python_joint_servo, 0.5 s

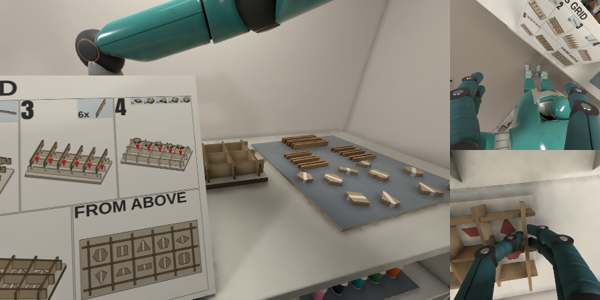R joints 93 43 -86 70 94 -69 -8, 588 -135 69, 6 7 -100, 59 80 10, 0, tips 0 -8 145, 12 8 147, -12 9 146. L joints 119 65 -52 107 -54 115 -8, 339 154 454, 0 0 -100, 0 -100 0, 126, tips 0 75 145, 12 -74 147, -12 -74 147. Torso joints 464. Base. Head -46 25. Camera 171 -66 265, 63 -65 -42, -72 -70 0
right.servo_j([1.630, 0.748, -1.504, 1.222, 1.643, -1.210, -0.133])
right.gripper.move(0.000)
right.move_thumb(0.000, -0.008, 0.145)
right.move_index(0.012, 0.008, 0.147)
right.move_middle(-0.012, 0.009, 0.146)
left.servo_j([2.079, 1.136, -0.908, 1.870, -0.936, 2.013, -0.142])
left.gripper.move(0.126)
left.move_thumb(0.000, 0.075, 0.145)
left.move_index(0.012, -0.074, 0.147)
left.move_middle(-0.012, -0.074, 0.147)
torso.move(0.464)
base.move(0.000, 0.000, 0.000)
head.move(-0.798, 0.438)

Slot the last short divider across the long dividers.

right.servo_j([1.623, 0.748, -1.505, 1.223, 1.639, -1.203, -0.132])
right.move_thumb(0.000, 0.014, 0.133)
right.move_index(0.012, -0.012, 0.137)
right.move_middle(-0.012, -0.009, 0.137)
head.move(-0.797, 0.437)
